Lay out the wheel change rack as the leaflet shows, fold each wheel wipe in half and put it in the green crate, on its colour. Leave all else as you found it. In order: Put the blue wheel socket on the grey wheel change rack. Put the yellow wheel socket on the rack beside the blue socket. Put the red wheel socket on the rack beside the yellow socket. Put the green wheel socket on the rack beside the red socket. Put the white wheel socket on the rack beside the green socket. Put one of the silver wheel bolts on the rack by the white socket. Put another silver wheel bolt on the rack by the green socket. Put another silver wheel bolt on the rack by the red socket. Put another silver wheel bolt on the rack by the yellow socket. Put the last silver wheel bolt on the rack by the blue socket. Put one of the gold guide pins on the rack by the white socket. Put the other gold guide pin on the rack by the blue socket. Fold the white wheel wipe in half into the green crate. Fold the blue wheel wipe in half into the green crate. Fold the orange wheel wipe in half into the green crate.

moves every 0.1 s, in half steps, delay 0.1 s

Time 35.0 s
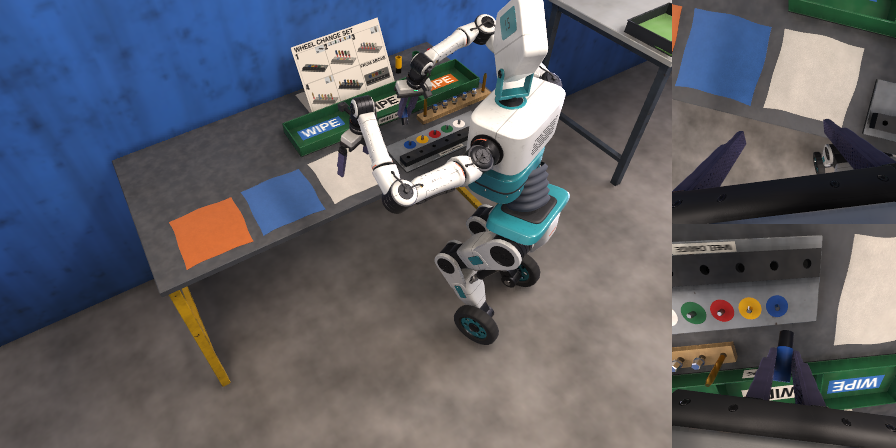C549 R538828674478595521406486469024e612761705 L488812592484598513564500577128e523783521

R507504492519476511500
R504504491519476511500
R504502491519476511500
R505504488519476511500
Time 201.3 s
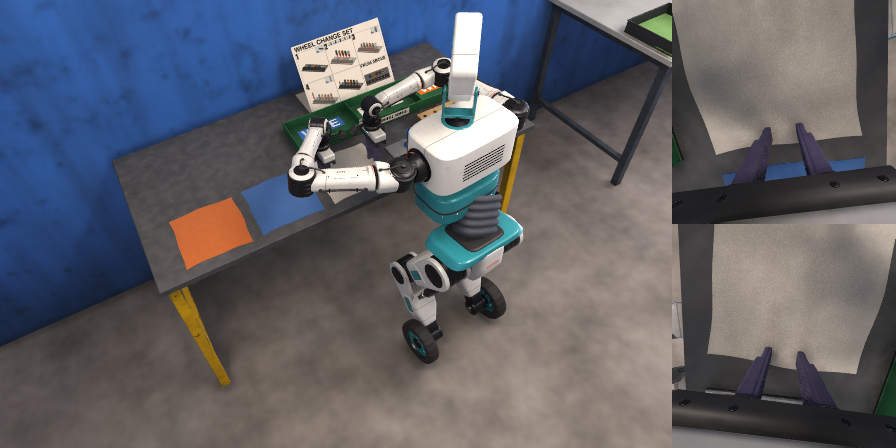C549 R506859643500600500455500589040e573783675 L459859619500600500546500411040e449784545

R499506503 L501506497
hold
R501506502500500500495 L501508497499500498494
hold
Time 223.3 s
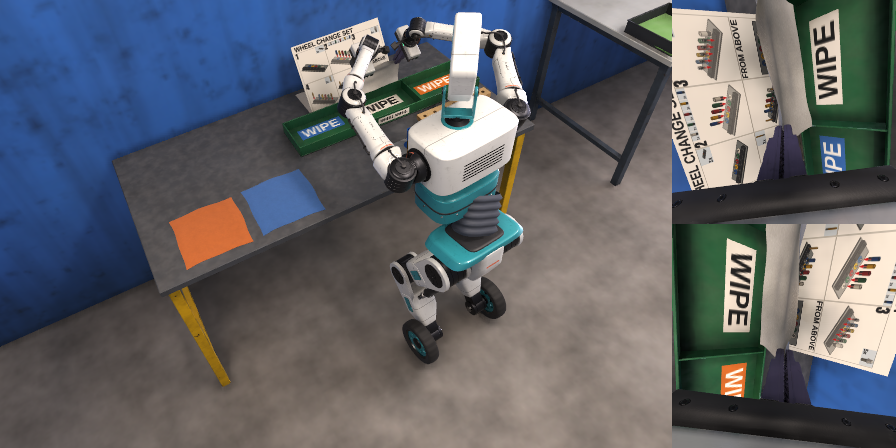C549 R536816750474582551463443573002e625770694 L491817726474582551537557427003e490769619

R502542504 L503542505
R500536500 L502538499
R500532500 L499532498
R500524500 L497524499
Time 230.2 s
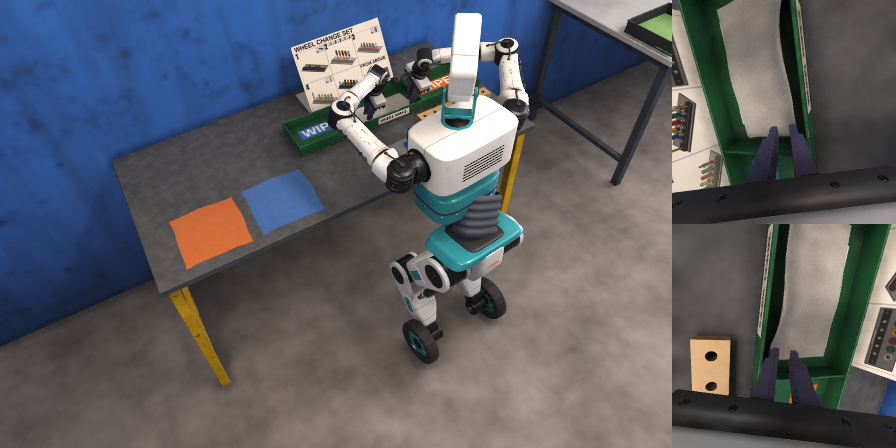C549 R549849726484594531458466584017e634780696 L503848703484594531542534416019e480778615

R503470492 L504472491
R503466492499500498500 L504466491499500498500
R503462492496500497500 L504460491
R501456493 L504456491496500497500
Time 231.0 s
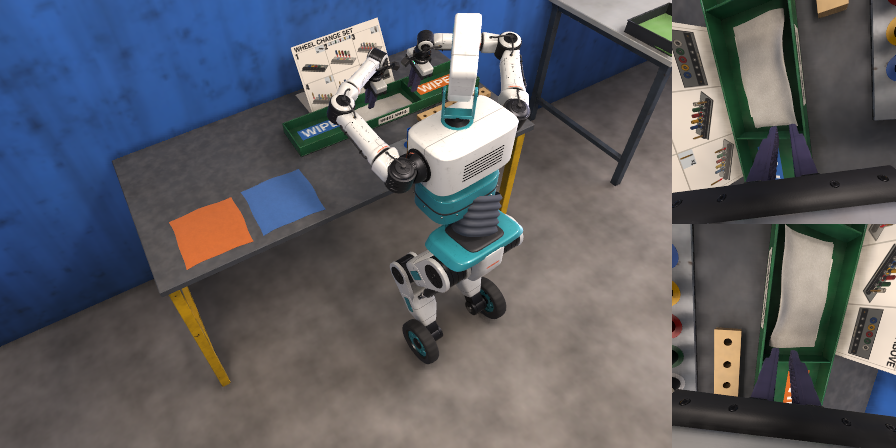C549 R551830723487596526457470585017e634774695 L505830699487596527543530415019e481771613

R503470496494500496500 L501468497
R502478499 L501478497497500499500
R500488500 L499486498
hold
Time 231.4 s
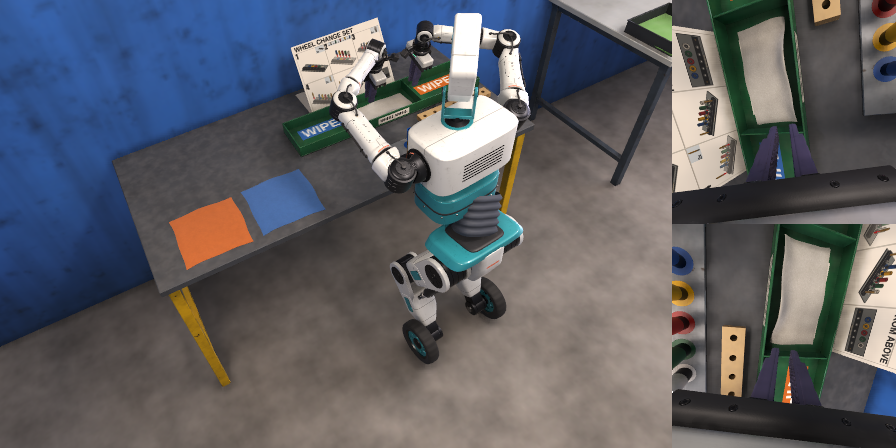C549 R551824722488597523456474586017e632771694 L505823698489596524544526414019e483767614

hold
L500502500
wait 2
R490508503496500497503 L491500487497500499504
R479514504493500495495 L480500470
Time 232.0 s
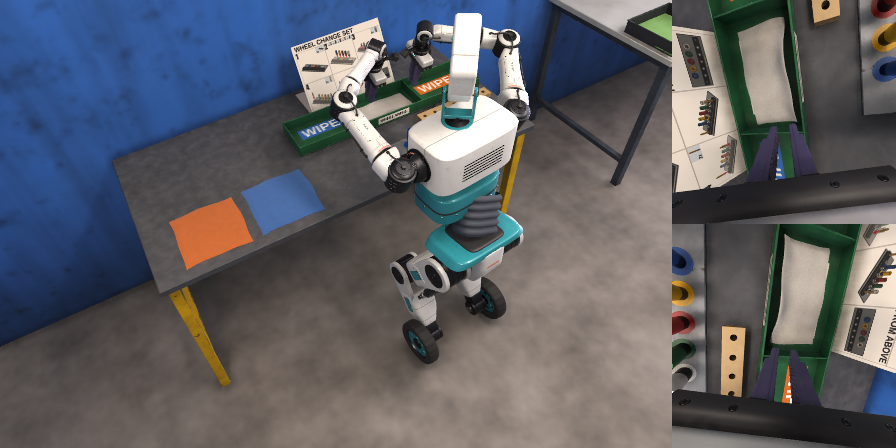C549 R551824722488597523456474586017e632770694 L505823698489596524544526414019e483767614

R468522503488500495500 L469500453496500497500
R459528503486500494491 L463500440494500496507e453490456
R452532502485500492500 L458498431492500497500
R452534502485500492500 L456496426492498497504
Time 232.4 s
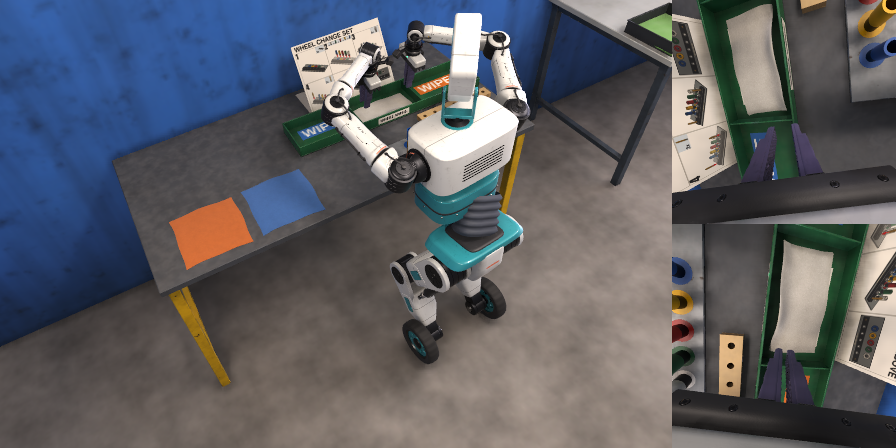C549 R545829723493599515455484588007e622772694 L499823688490597521544523413026e475766606

R457538504487500493500 L458496425494498496500
R464542505488500495500 L458496425492500497503
R473544505491500496500 L458496427491500496500
R483544502494500496503 L457496428491500496504
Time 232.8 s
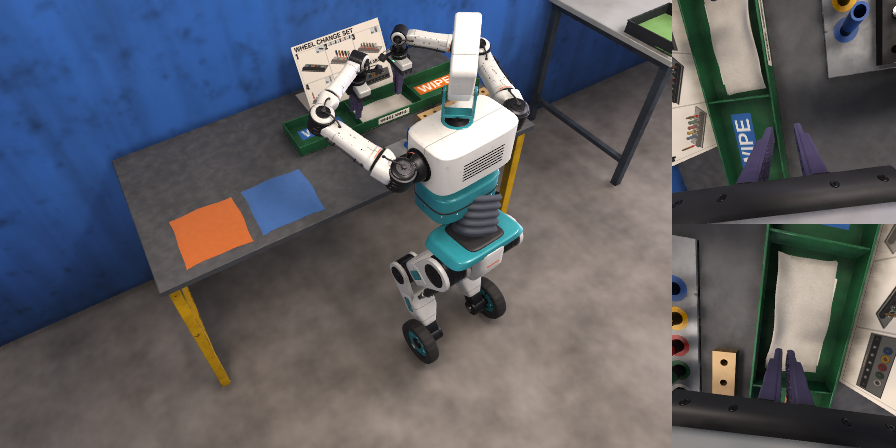C549 R535837723499600503455497589007e605777693 L490822672492598516545518413033e464766593

R491542500497500499503 L456496426492500497500
R498542501500500500503 L457496423492500497503
R500542500500500500503 L455498424492500497500
R499542498500500500503 L455500424492500497503
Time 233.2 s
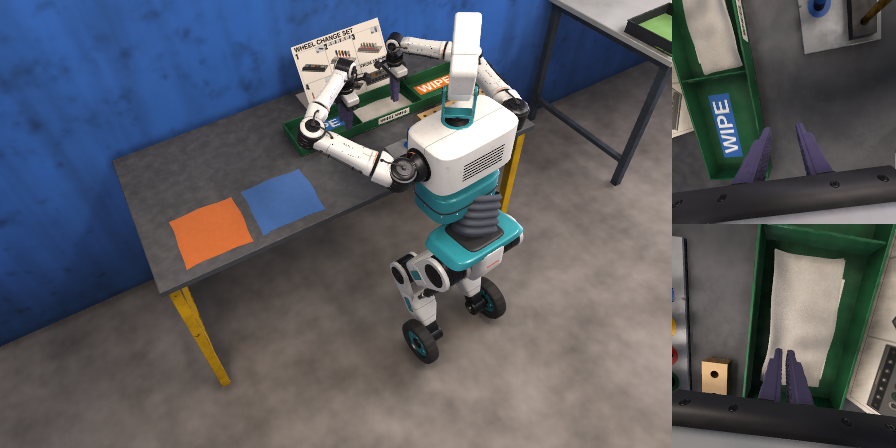C549 R533847724501600500455500589007e600782692 L480822655495599511545513412040e456768579

R501538497501500502497 L457498423491500496500
R505532493 L459496424491500496504
R508520489 L459496424492500497500
R509508487 L458496427492500497500
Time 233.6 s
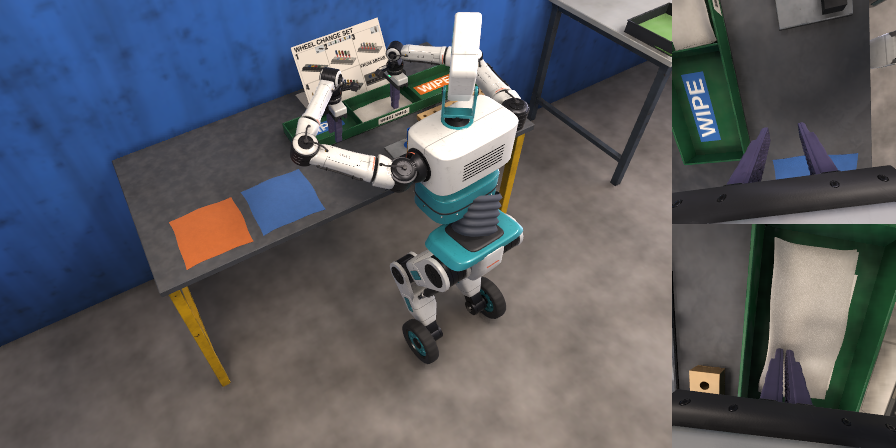C549 R533855723500600500455500589004e602786693 L470821638498600506546506411047e452771564

R508502485 L462496434492500497500e497508445
R508500485e513492503 L467498443493500499504e499506453
R508500485 L474498457
R508500485 L483498471497500499500
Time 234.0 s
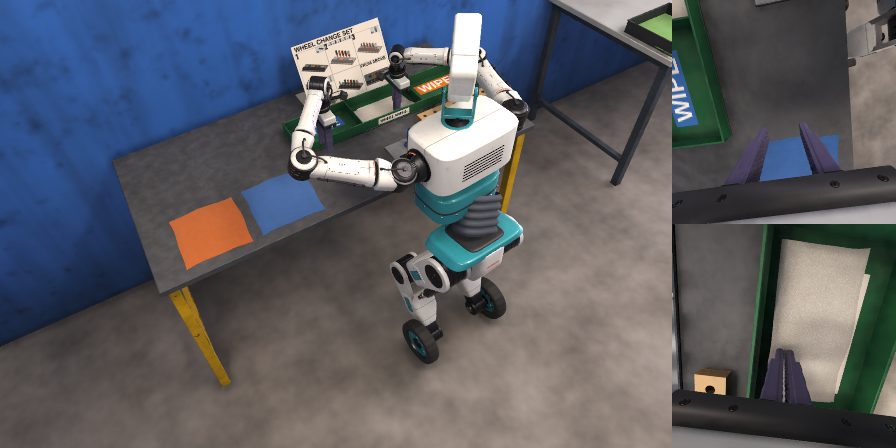C549 R535857719500600500455500589004e606785694 L462820623499600501546501411051e450774551

R509502487 L492498484497500499500
R505500488
R504500491
hold
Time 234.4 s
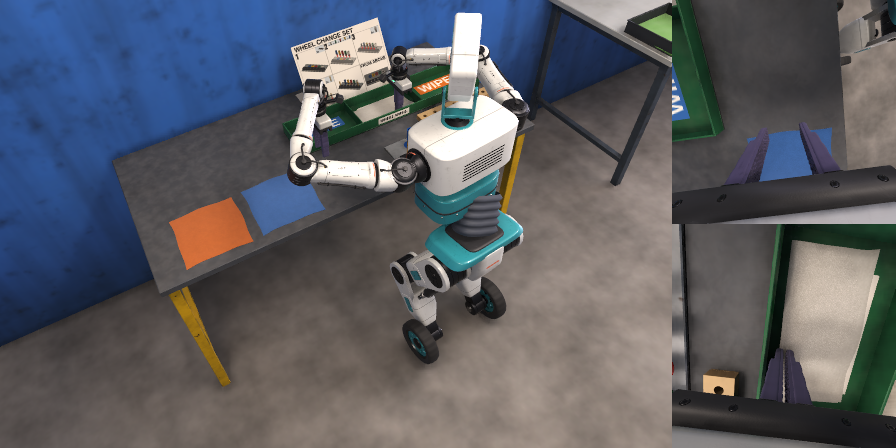C549 R537857717500600500455500589004e608785695 L460820619500600500546500411051e450775548

R501500497
hold
hold
hold
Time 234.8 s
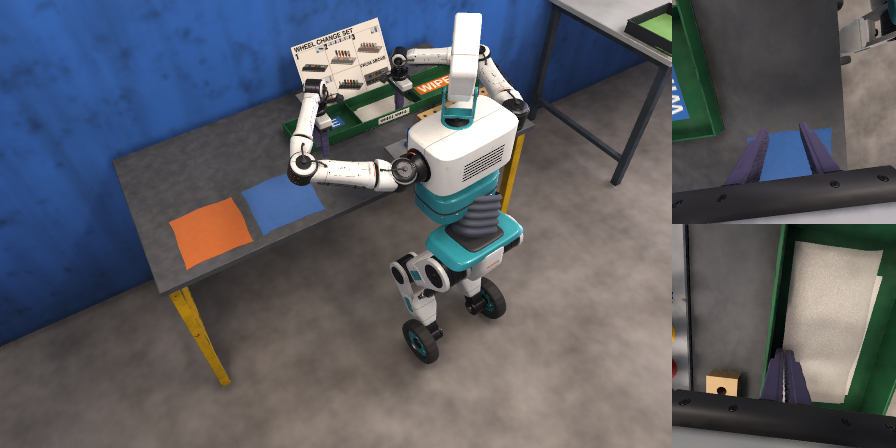C549 R537857716500600500455500589004e609785695 L460820619500600500546500411051e450774548

R500488500
R499472498
R497456499
R498446501
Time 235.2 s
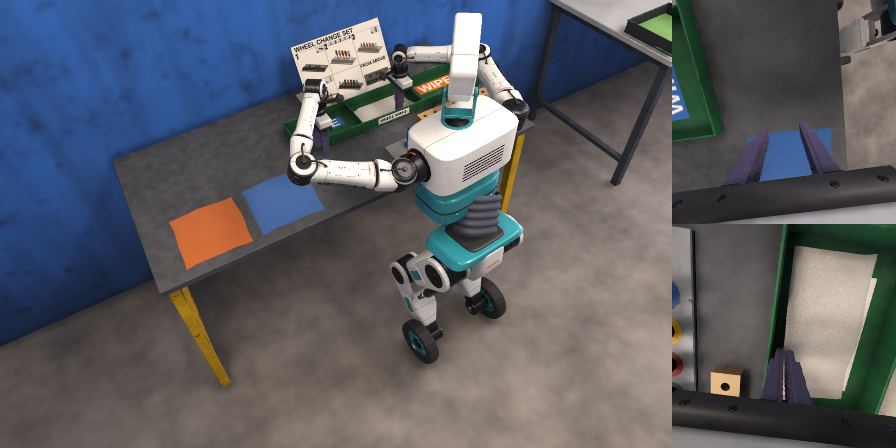C549 R537853716500600500455500589004e609783695 L460820619500600500546500411051e450774548

R500440500
R499434498
R495434491
R492434479501500497506
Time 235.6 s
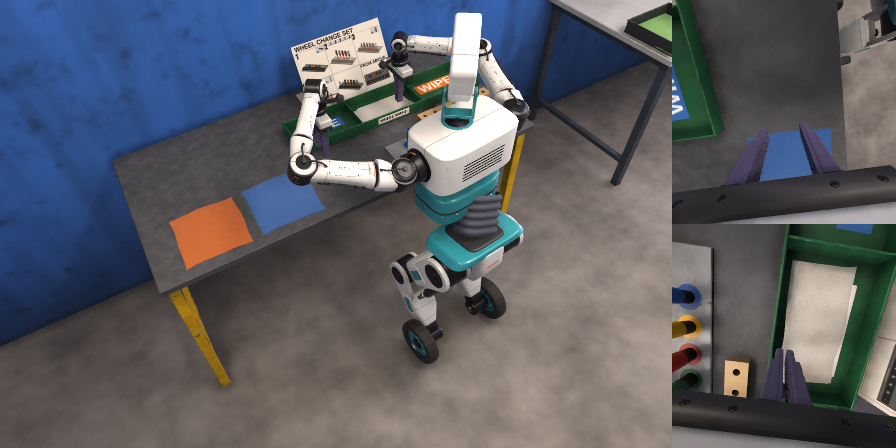C549 R536839715500600500455500589004e608777694 L460820619500600500546500411051e450774548

R485442463
R479452446500500500511
R474470430
R468482420500500500506
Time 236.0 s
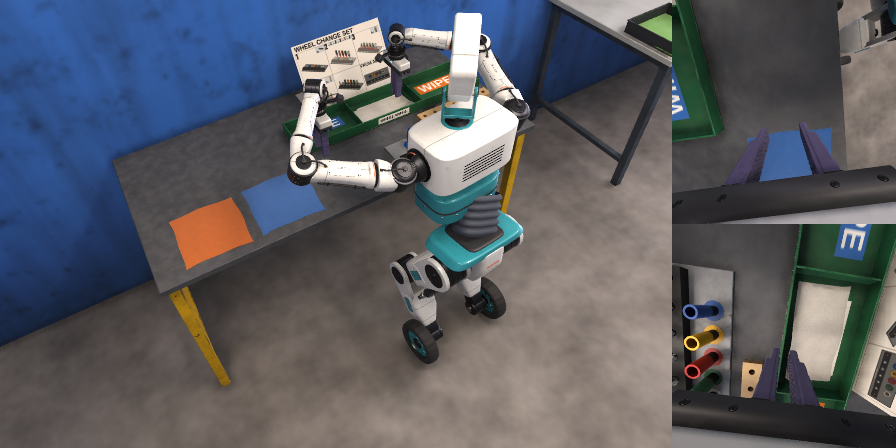C549 R533827706500600500455500589015e606771691 L460820619500600500546500411051e450774548

R466490419
R466494419498500501505
R466494419
R464494420500500500506e462482479
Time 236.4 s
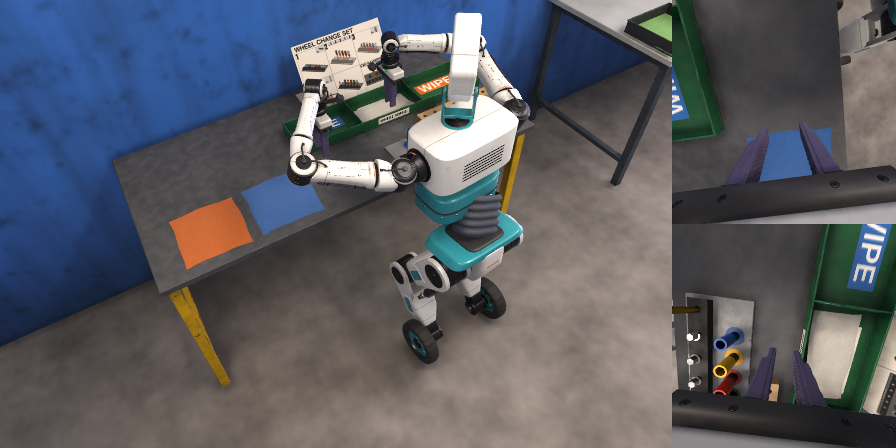C549 R525825687500600500455500589026e600768688 L460820619500600500546500411051e450774548

R464494420
R466494419499500498506
R464492420
R464492420498500501506
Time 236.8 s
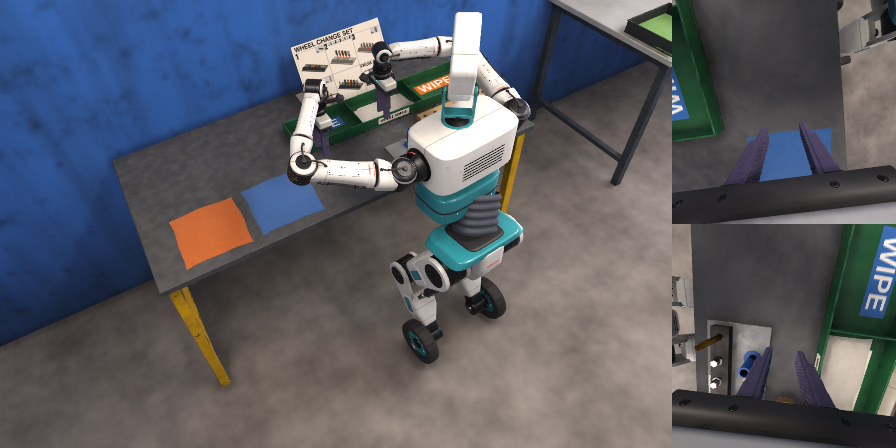C549 R517823669501600501455500589038e591765683 L460820619500600500546500411051e450774548

R463494418
R462494421498500501504
R466492428
R474492439
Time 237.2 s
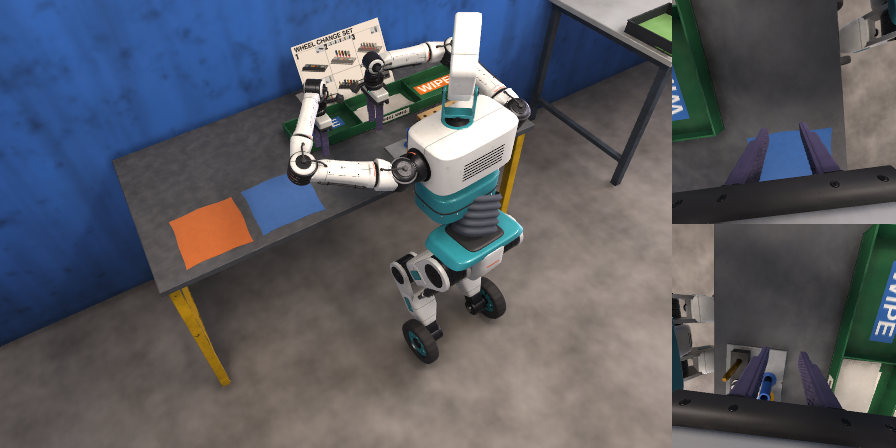C549 R509822652501600500455501589048e581763675 L460820619500600500546500411051e450774548

R479494455501500502500
R486498469
R492500484
R497500495500500500505
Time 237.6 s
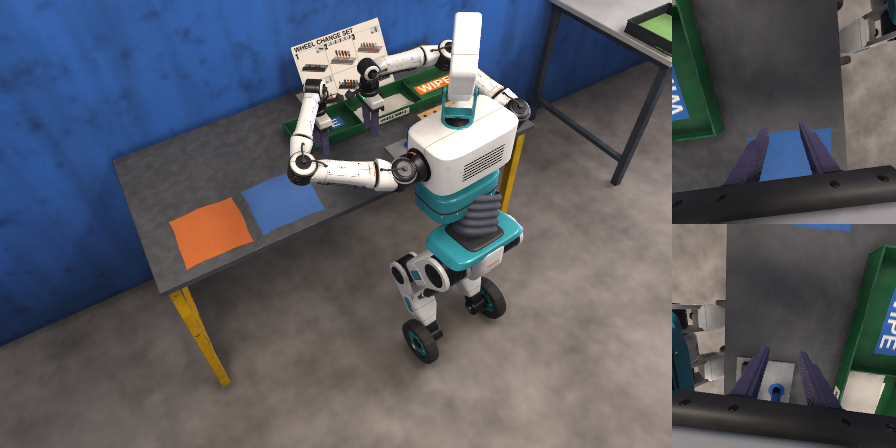C549 R505821642501600501455500589048e575762669 L460820619500600500546500411051e450774548

R500500500
hold
R501500502498500501497
hold
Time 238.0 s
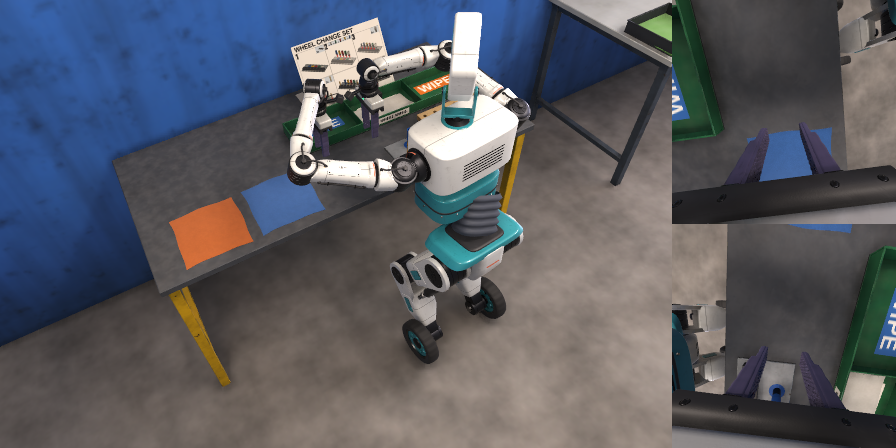C549 R505820642501600501455500589053e574762668 L460820619500600500546500411051e450774548

R500500500500500500500
hold
hold
hold
B500500503
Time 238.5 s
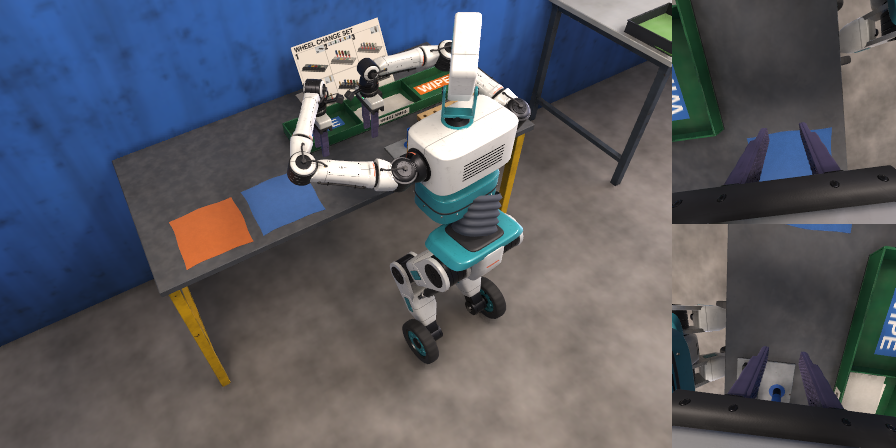C549 R505820642501600500455500589050e575762668 L460820619500600500546500411051e450774548

B499500509
B499500517
B498500524
R499502498 L499500498 B498500530
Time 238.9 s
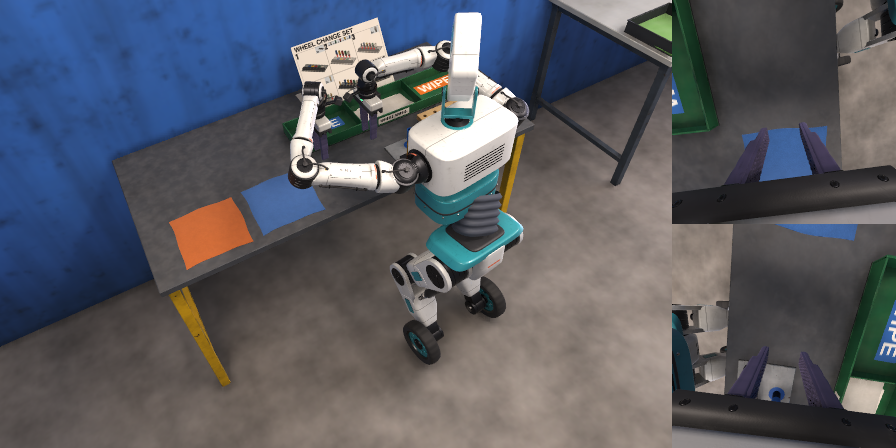C549 R503820639500600500452500588050e572762668 L458820614500600500549500413051e451774544

B498500535
B497500541
B496500548
B496500553
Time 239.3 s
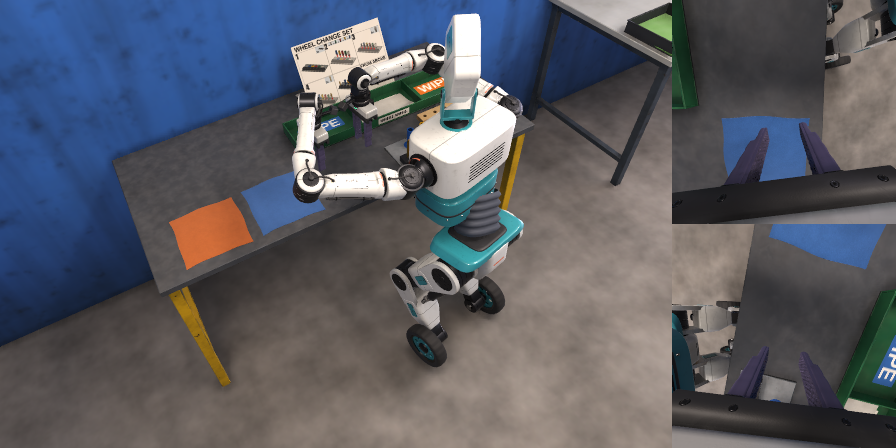C549 R497821628501600500442500581050e563762665 L455820598500600500559500419051e456774529

L499500498 B496500558
B496499562
R499498498 B496499567
B495500571
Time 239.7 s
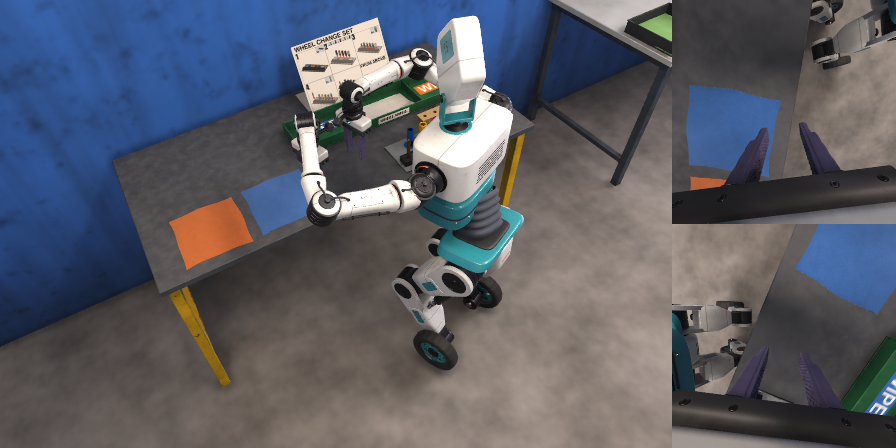C549 R490821610501600500428500569050e549762659 L455820573500600500573500431051e468774506

B495500574
B495500576
B495499578
L502500499 B494499580
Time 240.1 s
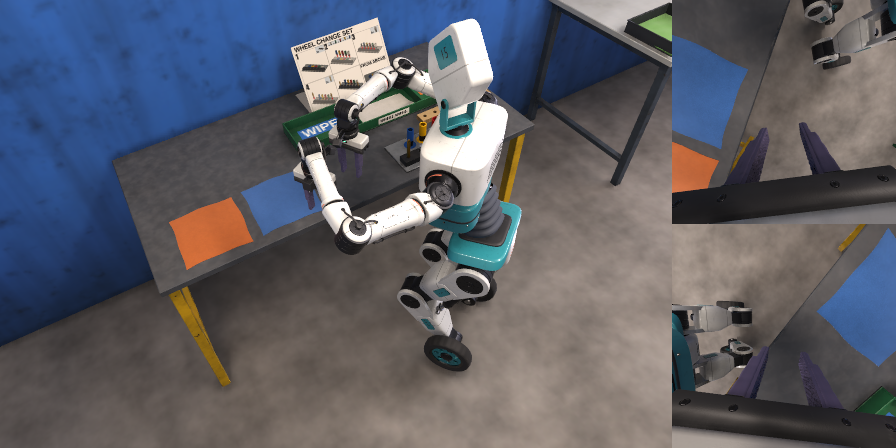C549 R486821585501600501414500551050e532762647 L460820542500600500587500450051e488774480

B494500582
L500500500500498500500 B494500583
B494500582
L500500500 B495499581
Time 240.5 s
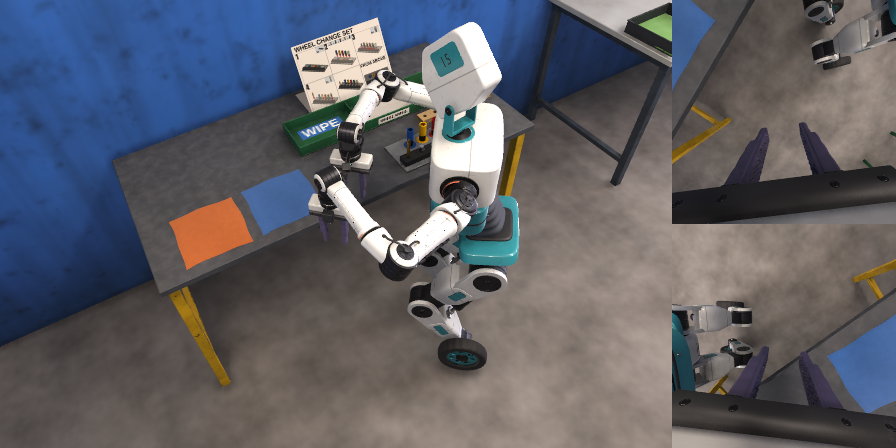C549 R489821559500600501404500527050e518762630 L475820510500600500597500474051e517774457

B495499581
B494500580
B494500577
B495500574
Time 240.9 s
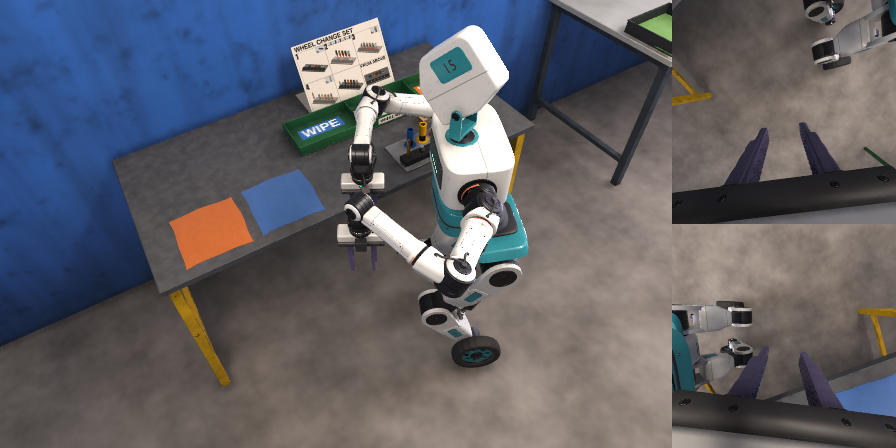C549 R498821534500600501400500503050e508762610 L497820483500600500600500499051e551774443

B496499571
B496499567
B495500563
B496500558
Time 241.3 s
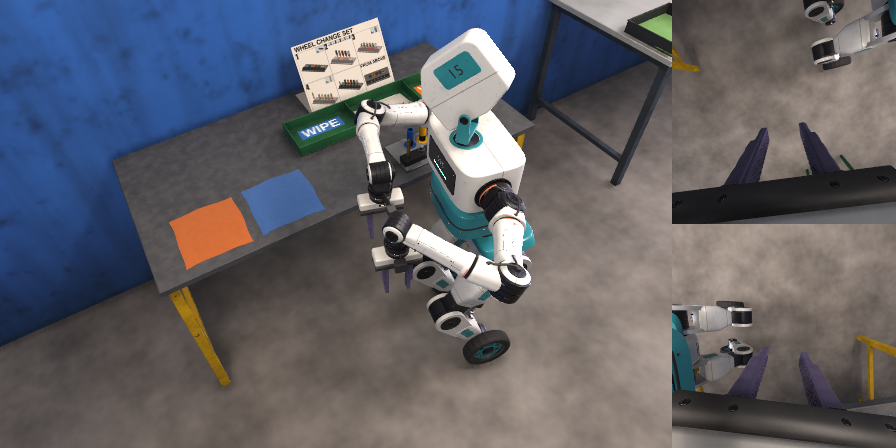C549 R510821515500600501402500481050e504762591 L520820465500600500598500521051e583774437

L500500500 B496500553
B497500548
B497500543
R498500501 L498500501 B497500537
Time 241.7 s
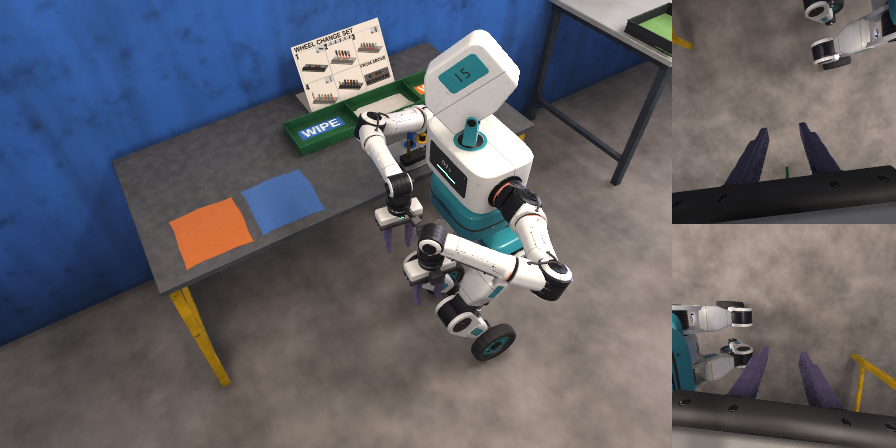C549 R522820503500600501406500466050e504762576 L540820455500600500593500536051e607774438

B498500531
B499500524
B499500517
L498500501500502500500 B499500510
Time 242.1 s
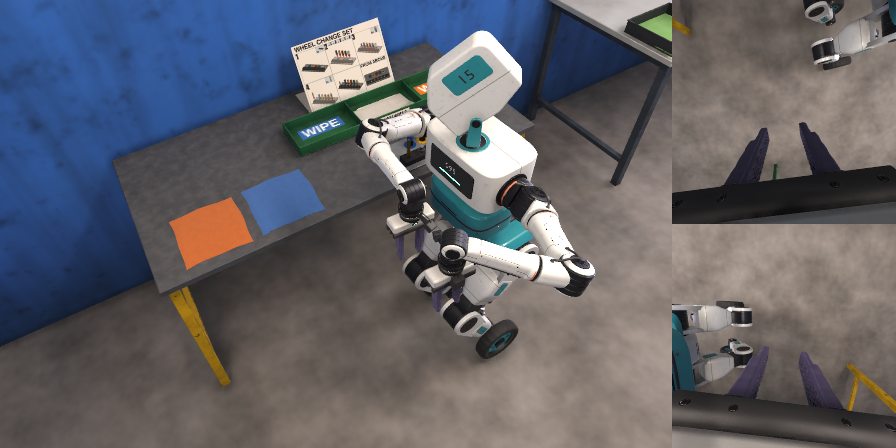C549 R529820497500600501410500457050e504762568 L551820451500600500590500544051e621774440

B500500504
B506500501
R498502501 B518500500
B531500500
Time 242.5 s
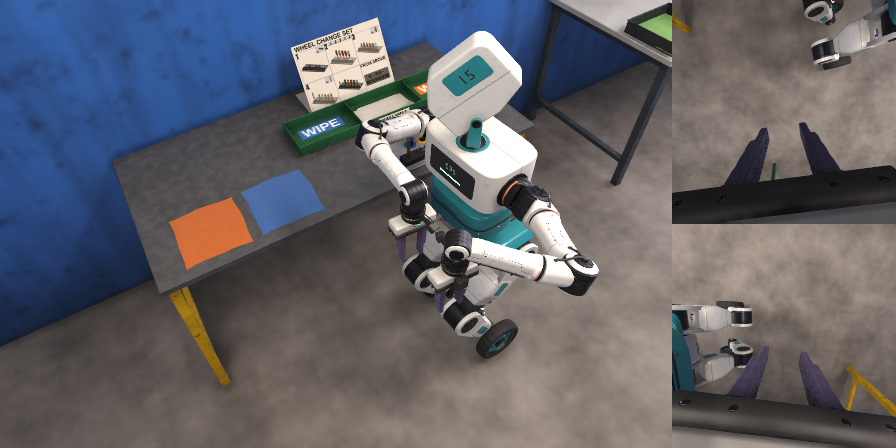C549 R529820496500600500410500456050e504762566 L551820450500600500590500545051e623774440

B541500500
B550500500
B557500499
B561500499
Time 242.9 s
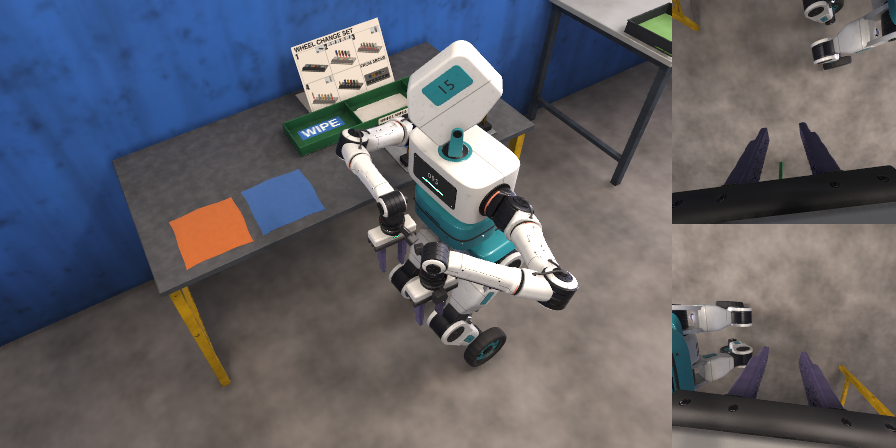C549 R512820485500600500410500456050e489762557 L534820440500600500590500545051e608774431

B562500500
B561500500
B558500500
B551500500
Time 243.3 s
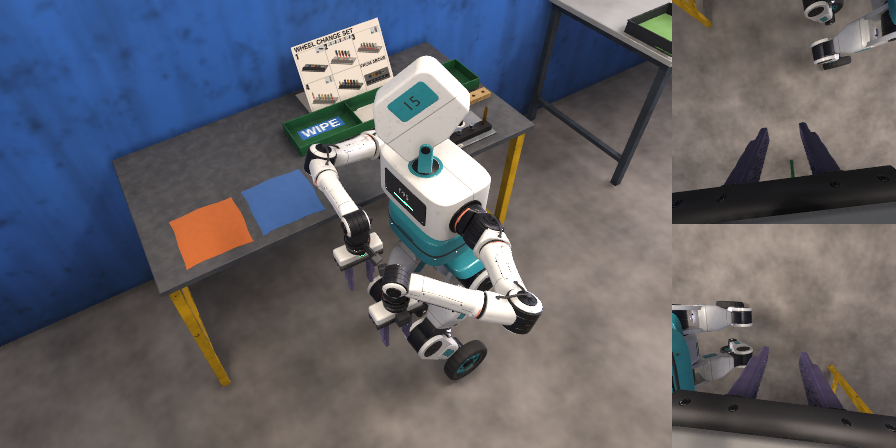C549 R488821471500600501410500457050e466762542 L511820425500600500590500544051e585774416

B542500500
B532500499
B521500499
B509500500
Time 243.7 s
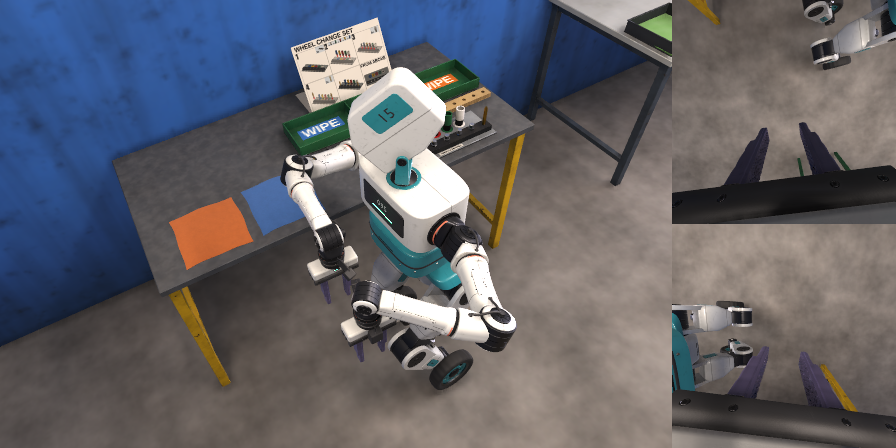C549 R473821461500600501410500457050e449762532 L495820415500600500590500544051e568774406

B501500498
B500500491
B501500484
B503500477
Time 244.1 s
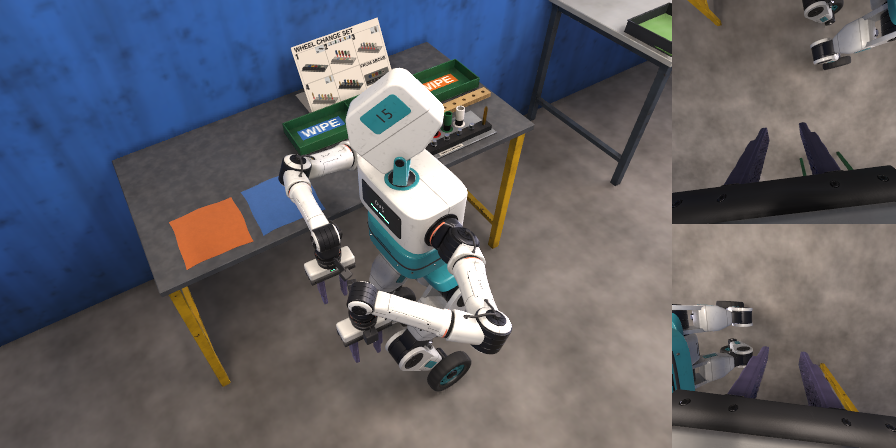C549 R471821462500600501409500458050e447762532 L493820416500600500590500543051e564774404

L498500501 B504500471
B505500465
R498500501 B505500459
B505499453
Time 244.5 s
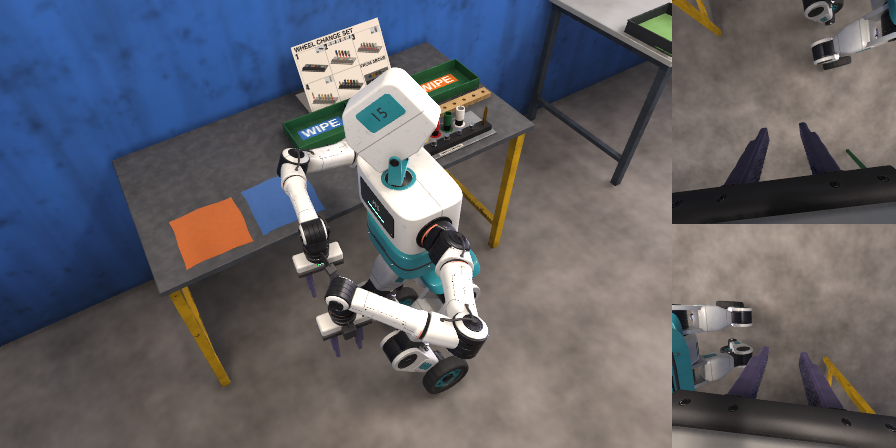C549 R463821468500600501406500467050e446762539 L479820420500600500594500534051e551774402

B506499447
L498500501 B506500442
B507500438
L500500500 B507500434
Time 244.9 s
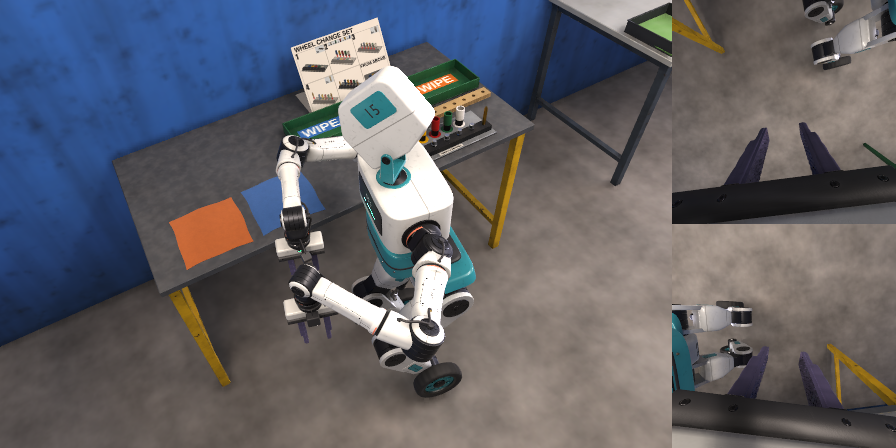C549 R449821481500600501401500484050e445762553 L458820431500600500599500517051e527774401

R499500503 B508499430
B508499426
B508499423
B508500421
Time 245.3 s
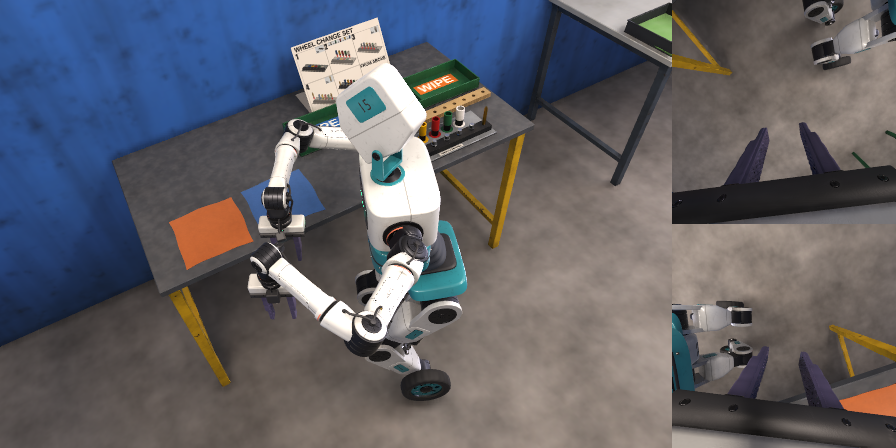C549 R436821501500600500400500506050e447762572 L433820450500600500600500495051e494774405

B509500420
B509499419
B509499418
B509499418
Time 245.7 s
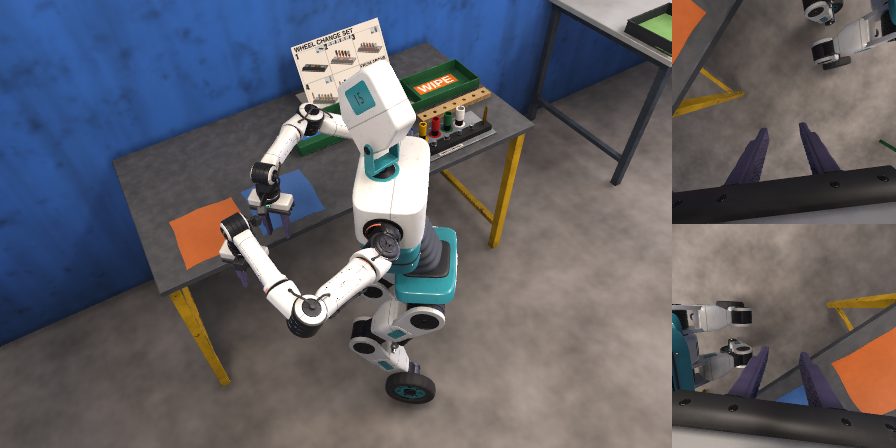C549 R426821526500600500405500531050e455762592 L411820478500600500596500470051e459774419

B509500418
B509500419
B509499421
B508499423
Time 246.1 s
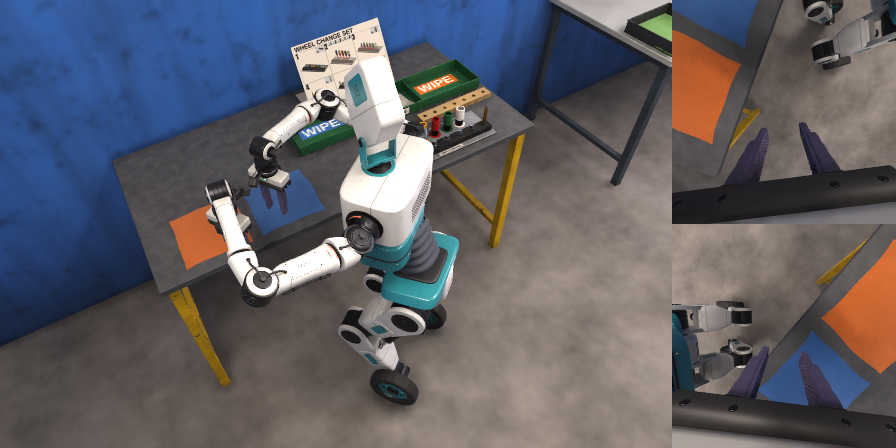C549 R424821553500600500416500554050e468762610 L396820510500600500585500447051e428774441

B508499426
B508500429
L500500500500500500500 B507500433
B506499437
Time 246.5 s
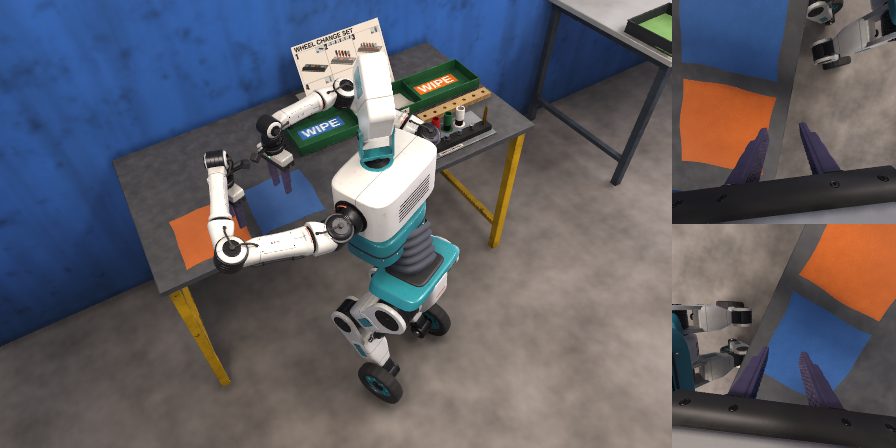C549 R427821578500600500430500571050e483762623 L391820542500600500571500429051e406774468

B506499442
B506500447
R499500498 B506500452
L499500498 B505500458
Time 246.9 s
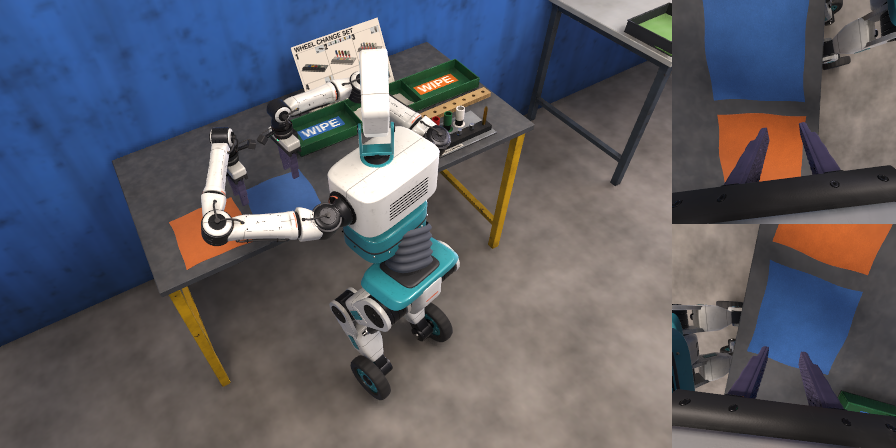C549 R433821595500600500443500582050e497762630 L391820567500600499557500418051e393774492

B504500464
B503500470
L499500498 B502500477
B502500483
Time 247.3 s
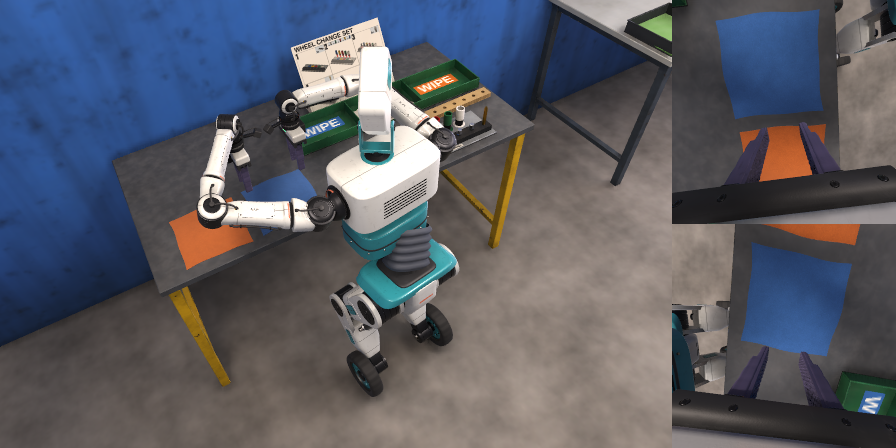C549 R439821605500600500452500588050e506762634 L394820581500600499548500412051e387774509

R499500498 L499500498 B501500490
R497500499 L499500498
hold
hold
